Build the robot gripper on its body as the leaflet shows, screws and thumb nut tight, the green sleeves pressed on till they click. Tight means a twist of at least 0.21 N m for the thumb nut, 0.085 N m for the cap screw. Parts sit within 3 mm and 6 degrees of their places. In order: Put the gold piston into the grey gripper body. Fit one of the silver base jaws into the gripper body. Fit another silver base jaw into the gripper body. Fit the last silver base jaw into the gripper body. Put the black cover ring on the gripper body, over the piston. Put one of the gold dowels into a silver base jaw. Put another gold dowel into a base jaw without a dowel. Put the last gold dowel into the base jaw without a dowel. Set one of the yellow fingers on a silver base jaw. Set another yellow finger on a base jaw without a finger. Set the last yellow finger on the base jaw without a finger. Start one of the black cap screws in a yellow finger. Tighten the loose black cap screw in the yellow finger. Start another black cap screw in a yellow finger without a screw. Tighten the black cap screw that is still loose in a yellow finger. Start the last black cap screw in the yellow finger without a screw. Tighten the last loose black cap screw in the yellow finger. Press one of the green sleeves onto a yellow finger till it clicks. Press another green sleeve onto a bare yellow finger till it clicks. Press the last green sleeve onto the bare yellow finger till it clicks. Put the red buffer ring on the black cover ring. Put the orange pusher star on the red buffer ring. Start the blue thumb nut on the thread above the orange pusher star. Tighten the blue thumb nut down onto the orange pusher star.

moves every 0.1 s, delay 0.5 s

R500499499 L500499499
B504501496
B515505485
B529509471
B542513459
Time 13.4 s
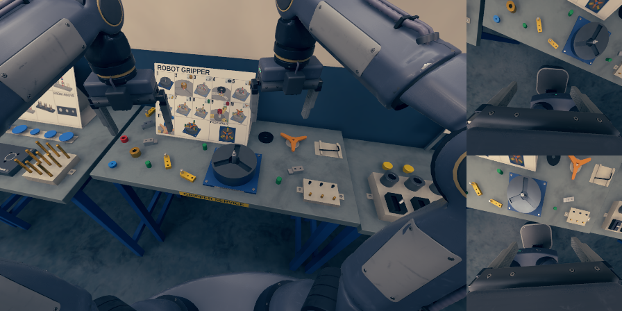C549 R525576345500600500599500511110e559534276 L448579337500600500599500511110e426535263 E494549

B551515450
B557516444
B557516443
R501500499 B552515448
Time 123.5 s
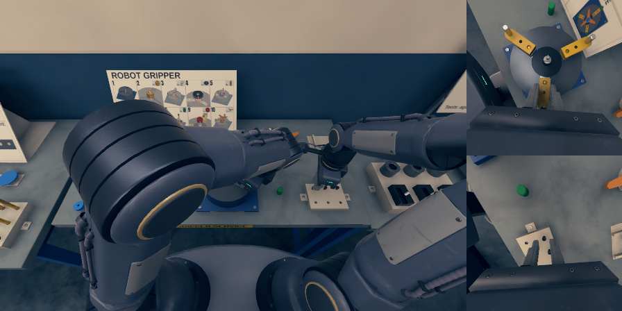C555 R565650328500600500526500597022e570534274 L506641326470594517548500587021e480537272 E500554

hold
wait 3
L498492499
L498477499
L489468498499501499500
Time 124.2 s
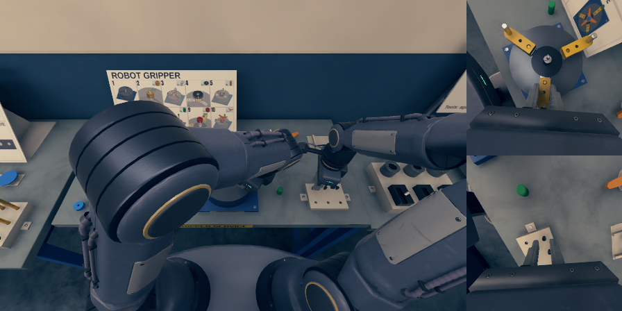C555 R565650328500600500526500597022e570534274 L506642326470594517548500587021e481538272 E500554

L475466497499502497500
L460474497498503496505
L452489497497504496500
L449501497497504496500
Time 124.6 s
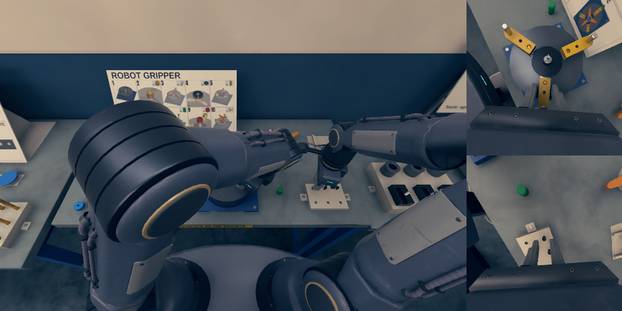C555 R565650328500600500526500597022e570534274 L506641326470594517548500587030e480537272 E500554

L448507497497504496500
L448508496497504496500
L448509496497504496500
L448509496497504496500
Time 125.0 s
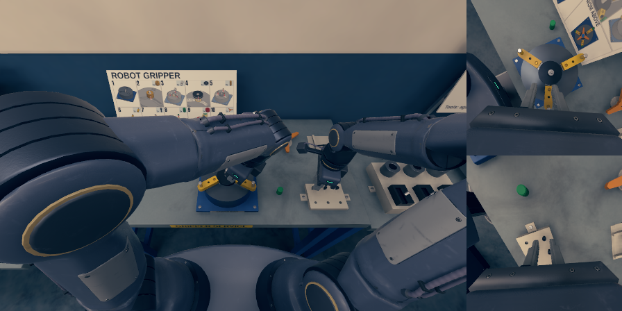C555 R565650328500600500526500597022e570534274 L497628325474595516551500586030e465532268 E500554

L449509496497504496500
L447509496497504496500
L448508496497504496500
L448508496497504497500
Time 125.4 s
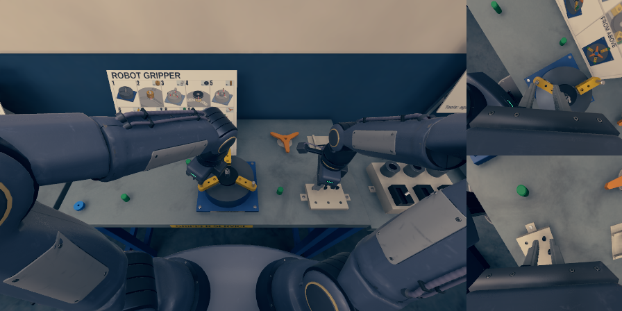C555 R566650328500600500526500597022e571534274 L475630324481597513556500583035e446530265 E500554

L449509496497504497500
L449509496497504496500
L449508497497504496500
L450509497496504497500
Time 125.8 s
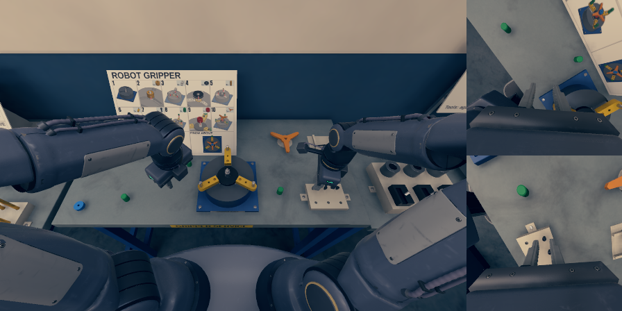C555 R566650328500600500526500597022e571534274 L454634322488599509561500579035e430531261 E500554

L452511496496504498500
R500503499 L464516497498504498500
R500509499 L479521498
R500513499 L491519499499501500500
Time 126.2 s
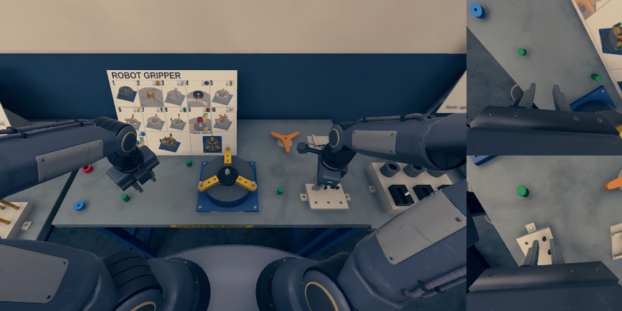C555 R566650328500600500526500597022e571534274 L432638321495600505566499575035e422533256 E500554

R501513499 L498511499e508501517
R501509498 L500505499
R500504498
hold
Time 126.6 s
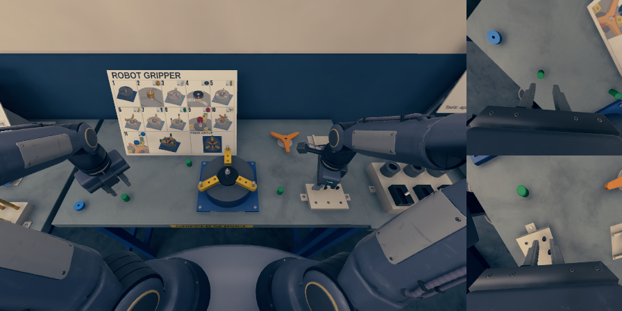C555 R566650328500600500526500597022e571534275 L413644320500600501570500572035e425533262 E500554

hold
R500499500500500500479
hold
hold
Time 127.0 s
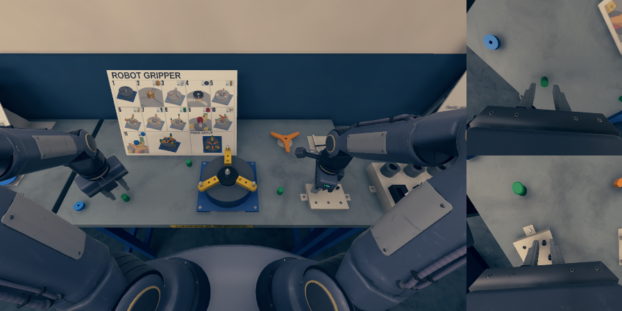C555 R566655328500600500526500597022e570535279 L410650319500600500570500571035e427533269 E500554

hold
hold
hold
hold
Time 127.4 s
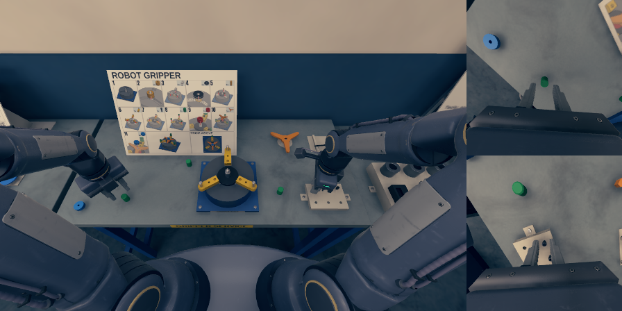C555 R566655328500600500526500597022e569535280 L410650319500600500570500571035e428533270 E500554

hold
hold
hold
L501499499
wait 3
R500484499
R497469500501499500500
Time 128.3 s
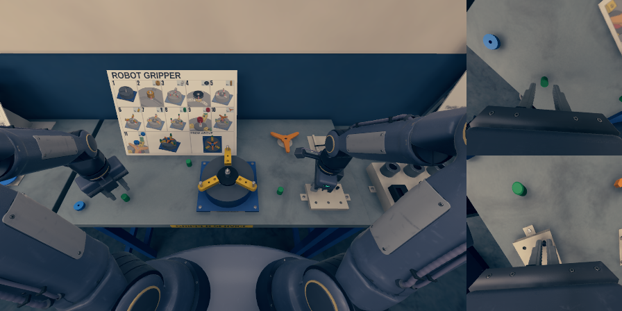C555 R566655328500600500526500597009e569535280 L410650319500600500570500571035e428533270 E500554

R483465504501493500500
R466470509500485500500
R454478513499480499500 L500500500
R449485514499479500500
R446489515500477500500
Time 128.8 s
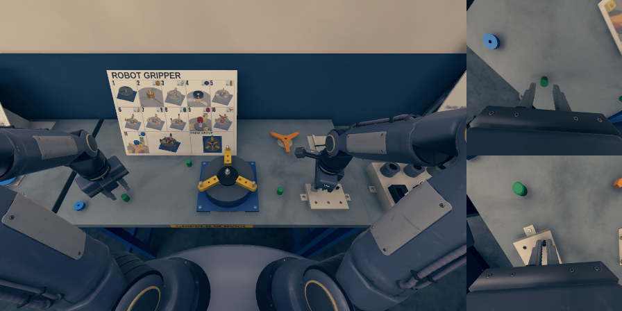C555 R566653328500600500526500597009e570535277 L410650319500600500570500571035e428533269 E500554

R447490515500478501500
R446489515500478501500
R447489515500478501500
R446489516501477500500
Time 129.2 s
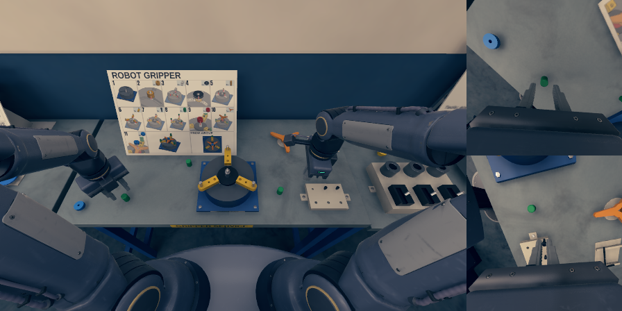C555 R553640332500600500508500600009e569533272 L410650319500600500570500571035e428533270 E500554

R447489515501477500500e472506520
R446489515500477501500e470508521
R449491514500479501500
R460498512500483500500
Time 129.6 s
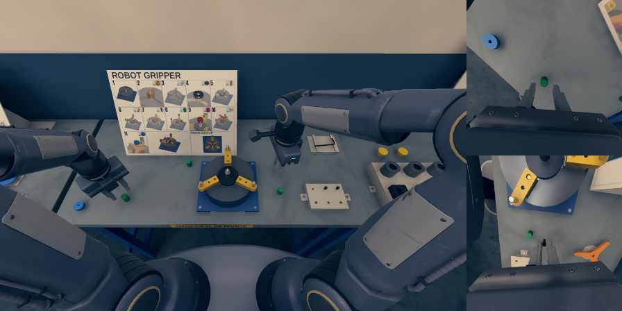C555 R531636338500600500475501597009e561534281 L410650319500600500570500571035e428533269 E500554

R472506508501488500500
R487508504501494501500
R496505501
R501502499
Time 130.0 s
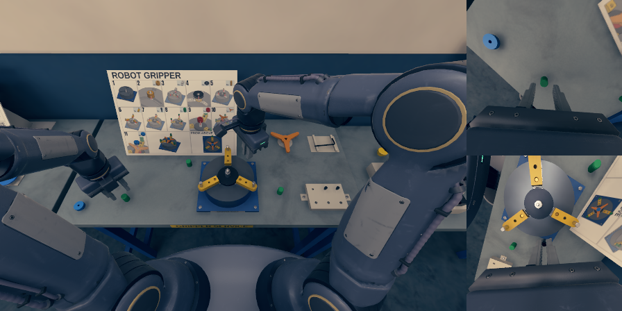C555 R507631345500600500444500583009e550537290 L411650319500600500570500571035e428533269 E500554

hold
hold
hold
hold
